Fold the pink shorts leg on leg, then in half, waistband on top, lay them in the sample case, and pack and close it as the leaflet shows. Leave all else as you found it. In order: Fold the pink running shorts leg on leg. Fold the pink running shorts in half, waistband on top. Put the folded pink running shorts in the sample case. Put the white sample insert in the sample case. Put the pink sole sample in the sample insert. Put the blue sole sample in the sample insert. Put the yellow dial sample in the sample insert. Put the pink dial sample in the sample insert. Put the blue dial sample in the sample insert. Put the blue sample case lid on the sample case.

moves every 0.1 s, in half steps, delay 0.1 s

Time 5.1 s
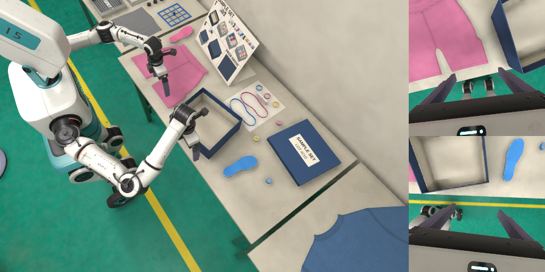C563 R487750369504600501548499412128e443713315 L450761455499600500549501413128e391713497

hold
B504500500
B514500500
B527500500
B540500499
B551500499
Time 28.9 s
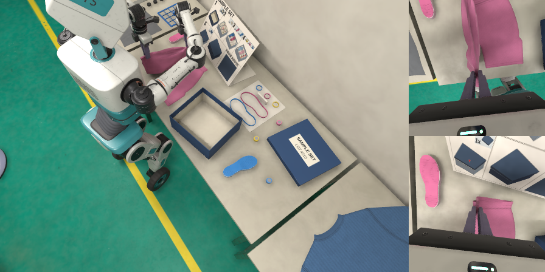C563 R482778539510599505558498418007e495714461 L428757500498600500558501419010e377702554

R504494489 L512494486
R504496489 L513496482
R508498488498502501500 L515500480
R510500487 L520502477
R512502486 L523504471
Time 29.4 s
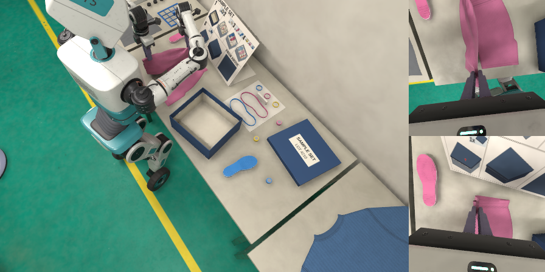C563 R484777536509599504557498418007e497714459 L432756495499600501559501419010e382701551

R512504483498500501500 L525504467499500498500
R513506482 L525508464
R515508480 L525514462
R514510479498500501500 L526520459
R512512480 L527520457
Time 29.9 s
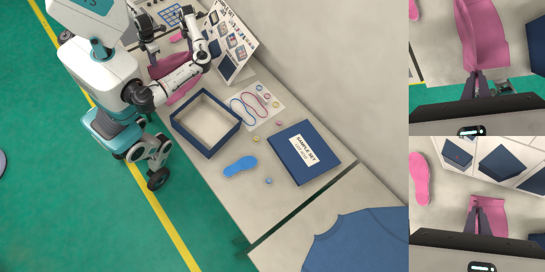C563 R488779531508600504557498418007e501715455 L439759486500600500559500419010e392701546

R510512484 L527524460
R513512484498500501500 L527526463
R512514486 L524528466
R510516484500500503500 L522532467
R509516485 L522534470
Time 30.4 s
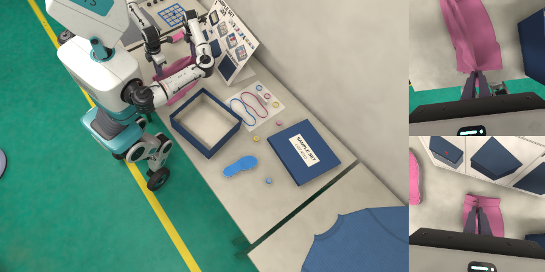C563 R491782526507600503557498418007e504717450 L446766475500600500559500419010e402703539

R510516487498500501500 L521534472
R510516487 L520534474
R510516487498500501500 L519536472
R510518487 L519536472
R508518488 L517538473e521512475
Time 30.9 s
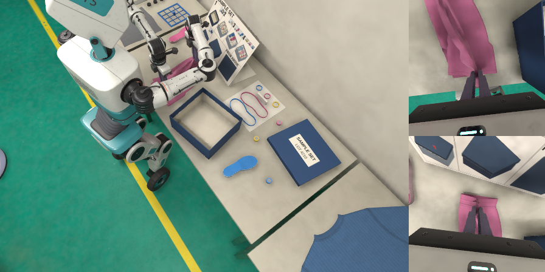C563 R493787523506600502557498418007e507719447 L451776468500600500559500419010e410708532

R507518492498500501500 L515538477
R505518493 L512538480
R506518495 L512536486
R508516494501500502500 L508536491
R506516495 L505532493
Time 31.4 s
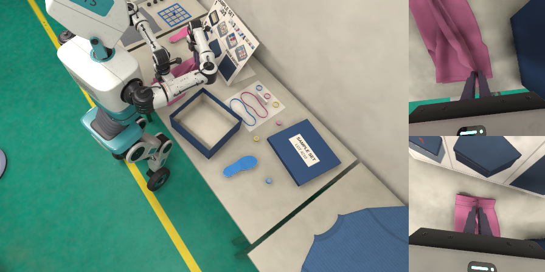C563 R495791520505600501558498418007e508721445 L455785463500600500559500419010e414712527

R503514497498500501500 L502528493
R500512500 L500524497
R499510498 L500522500
R500510500 L500518500
L500514500
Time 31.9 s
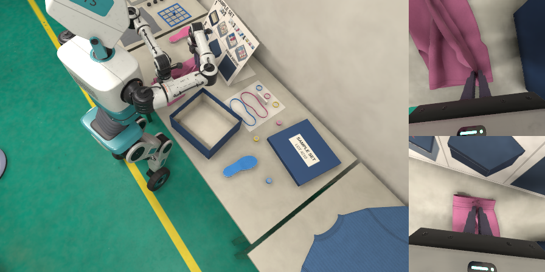C563 R496795519504600500558498418007e508723444 L456793462500600500559500419010e415717525

R500504500 L501508502
hold
hold
hold
R502502499501500502504 L500500500500500500508
R503500495501500502517 L502500496501500502515
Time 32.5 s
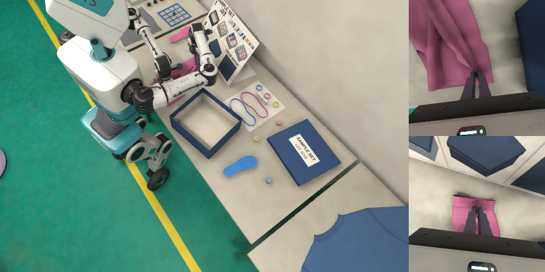C563 R496796519504600500558498418008e508724444 L456795462500600500559500419010e415718525

R505500493 L505500493
R507498492500500500519 L507498492500502500531
R505496491 L505496491
R505494491500500500514 L505496491500500500527
R504494492 L507494492
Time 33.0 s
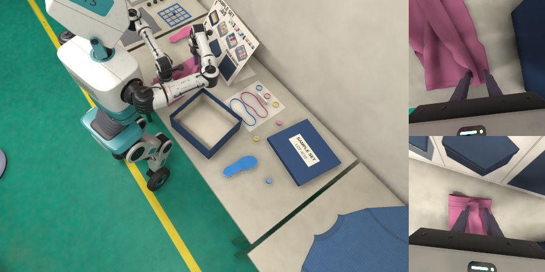C563 R497795517503600501558499418050e510723442 L457794460500600500558501418050e416718523

R505490493500500500514 L508490494500500500513
R506486495 L505484493
R506482495500500500506 L505482493500500500507
R503482497 L503484495
R502486499 L503488497
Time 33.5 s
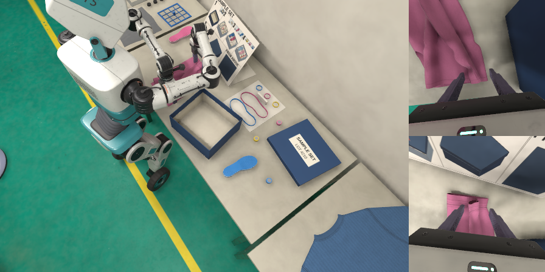C563 R498792516504600501558499418075e511722440 L458791458499600501558501419075e418716521

R502492499
hold
hold
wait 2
R500508500497500500500 L497506503497500500500
R499514498495500497500 L497512505493500498500
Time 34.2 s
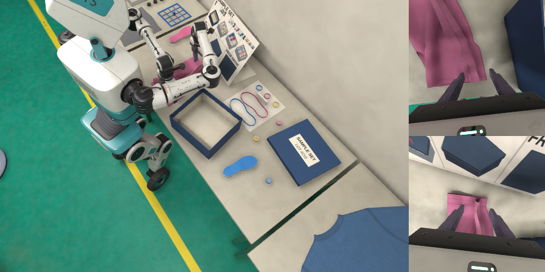C563 R499790515503600501558499418075e511721439 L459789458499600501558501419075e418715521

R499520496492500493500 L498516507491500495500
R501520494492500493500 L498516507492502493500
R499518496491500495500 L498516504492500493500
R499516496493500495500 L498514501493500495500
R502510496 L499508498495500497500
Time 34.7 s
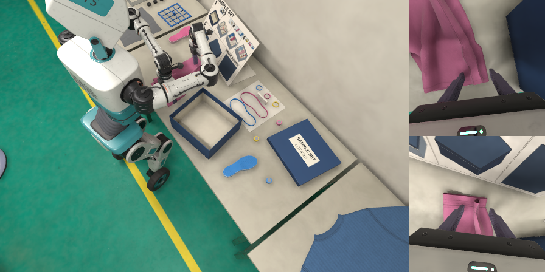C563 R499795514508600494557491419075e509722443 L458793459504600494558492419075e414719527

R502502493499500498500 L503502497
R504500492 L503498495499500498500e502494499
R505502491497500500500 L504498492497500500500e502494499
R508502488 L504498489496500498500
R510500484 L508498488495500497500
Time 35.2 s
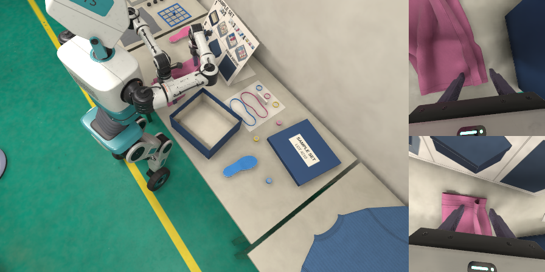C563 R499796513510599492557488419075e509722443 L458794458506599490558489419075e413720528

R510498484499500498500 L509498485
R510498487497500497500 L509500485497500497500
R512500486 L507498487495500497500
R512500486497500500500 L506498488495500497500
R512500486497500500500 L507498487495500497500
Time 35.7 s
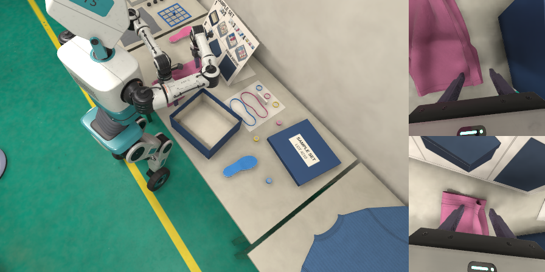C563 R502796509511599491557486419075e511722440 L460794455509599486557484419075e414721527

R512500486 L509498485
R512500486497500497500 L508498488497500497500
R512500486 L507498489495500497500
R510500487497500500500 L507500489495500497500
R509502485497500500500 L510500487495500497500
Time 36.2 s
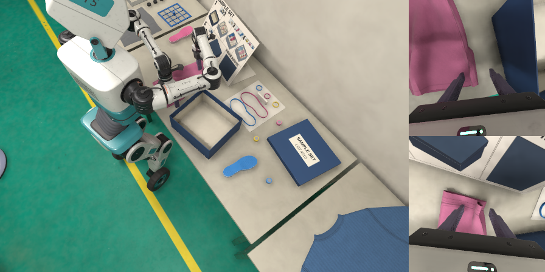C563 R505796505512599489557484419075e512722437 L462793451511598483557479420075e414722527

R510502484 L509500485
R510500484499500498500 L507500487497500497500
R508500488497500500500 L506500488496500495500
R507500489497500500500 L506500488496500498500
R505500491 L505500491497500500500
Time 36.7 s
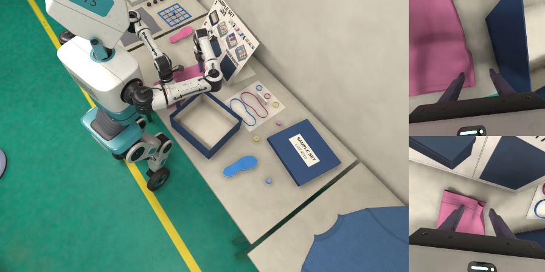C563 R508796501512598488557483419075e514721434 L464793448514597479556475421075e414723526

R505502491499500498500 L505500493499500498500
hold
L503500500
hold
hold
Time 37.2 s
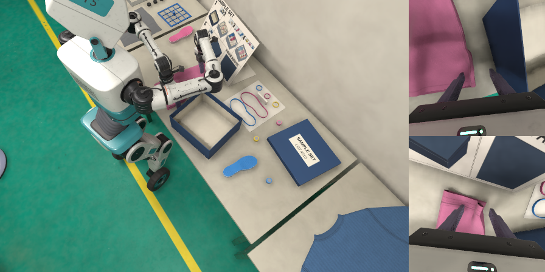C563 R509796500513598487557482420075e514721433 L465793446515596478556474421075e415724525

R500496500500502500500 L500496500
R500492500 L500490500501502502500
R500486503501502502500 L500484503504504502500
R500480503504504502500 L500480503504504502500
R500476503504504502500 L497476505504504502500
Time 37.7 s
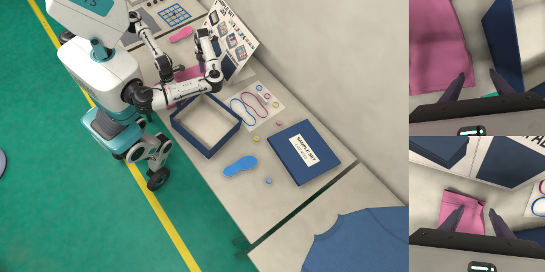C563 R508793500512599488555483418075e514721433 L465790447514597480555475420075e415722525

R498474504505504503500 L497474505507504502500
R497476505505506503500 L493472508508506504500
R497480505507508502496 L492474512508508504496
R497484505507516502500 L491478520508516504500
R495488504504524502492 L489482527508524504492
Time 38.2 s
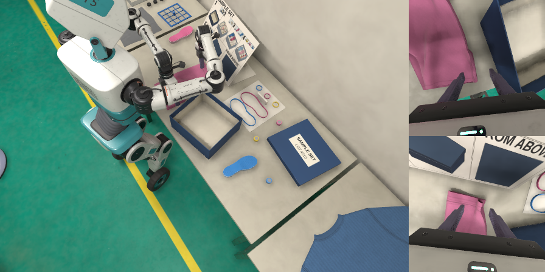C563 R508787501509599493550489414073e515718430 L464783449510598485550482415075e416717523

R495492504504530502500 L484484538508528504500
R495494507504532502496 L482488548507530502488e483482524
R495494507503532500500 L481490556507532502500
R496494508503530500496 L480492565508532501496
R493494508504530502500 L478490572508530501500
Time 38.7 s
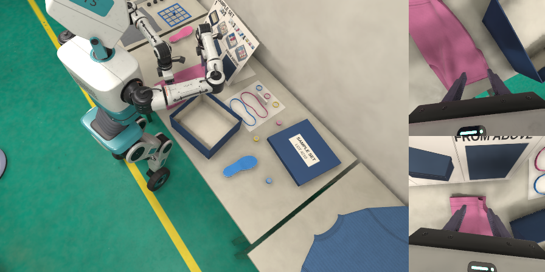C563 R507785502506600494524493403059e516718430 L459779462504599490525489404059e413713529

R493496508504530502496 L476488573507530502496
R495498507503530500500 L476488573508530504500
R495498507503532500496 L475492574508530504496
R493498508506532501500 L476494573508532501500
R493498508506530501500 L480496570508532501500
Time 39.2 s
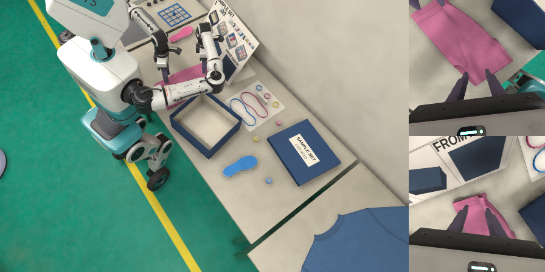C563 R506784504504600496494496400051e515718430 L452777482501600496496496400051e402711540

R497500505503530500500 L485498564507532502500
R498500504500532500500 L488500558504532502500
R497502505500532500500 L491502556501532502500
R497504505500532500503 L493500555501532502503e468496521
R497506505500532500500 L491500553502532499500
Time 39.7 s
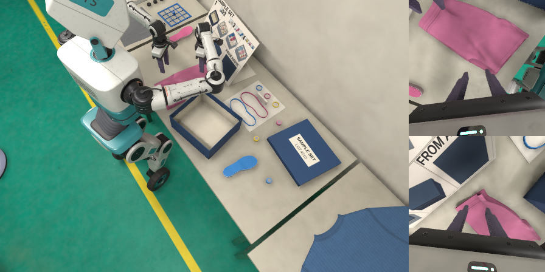C563 R505784505503600497465498406051e515719430 L449776499500600500466500406051e392711547

R498506504500532500500 L490502552502532499500
R497506503500532500495 L490506552500532500500
R498506504500532500500 L493506552500532500503
R497506505500532500500 L493506549500534500496
R498506504500532500506 L495506548501532502500
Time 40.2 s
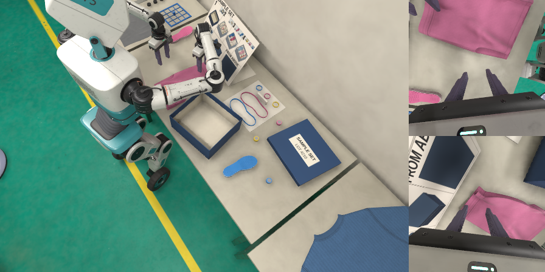C563 R505785506502600496438498422054e515719432 L446777514500600500439500421055e383712552

R498508504502532499500 L494508546503530500500
R498510504502530499500 L493510542502528499500
R497508503500524500500 L494510538500526500500
R498508501500522500500 L496510534500522500500
R501508502500518500500 L495508529500518500500
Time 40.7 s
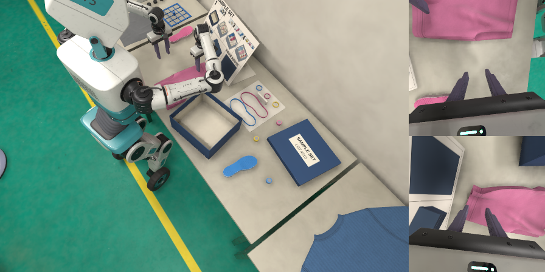C563 R505787506501600496420499440050e514721432 L445779524500600500421500439050e377714555

R500506503500514500500 L496508524500516500500
R498504501500512500500 L497504518502512499500
R498502501500510500500 L498502514502508499500
hold
L501500502500502500500
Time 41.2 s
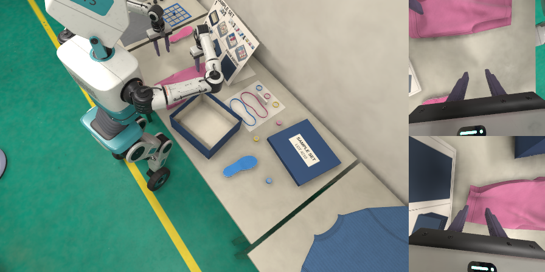C563 R504789506501600496412499452050e514721433 L444781531501600500413501450050e374715556

hold
hold
R503508500
R507516499
R508522501
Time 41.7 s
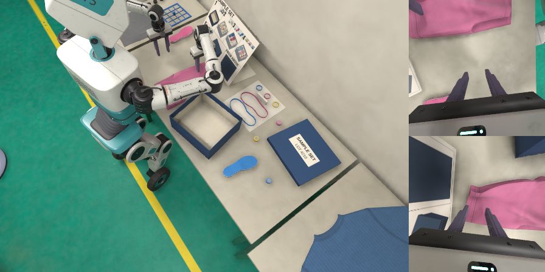C563 R505790507501600496413499451050e514722433 L444781531501600500413501451050e374715556

R507522502
R504520502
R506516501
hold
hold
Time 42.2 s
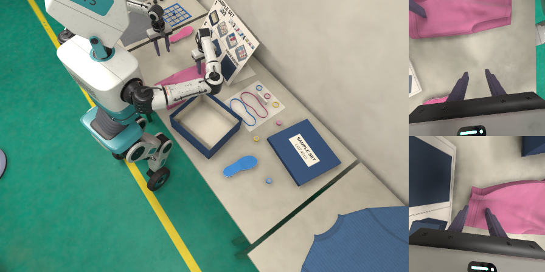C563 R506795507501600496413499451050e514724433 L444781531501600500413501451050e374715556

R500500500
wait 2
R500504500
R500506500
R500508500
R498508501
R500508500
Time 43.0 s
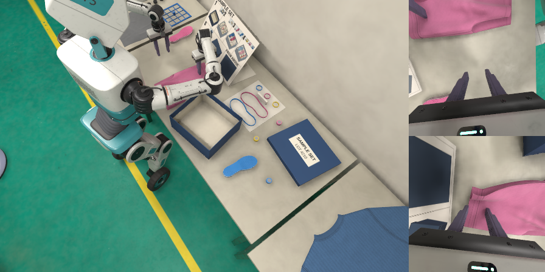C563 R507796507501600496413499451050e514725433 L444781531501600500413501451050e374715556

R500508500
R500508500
R500508500
R500508500
R500508500
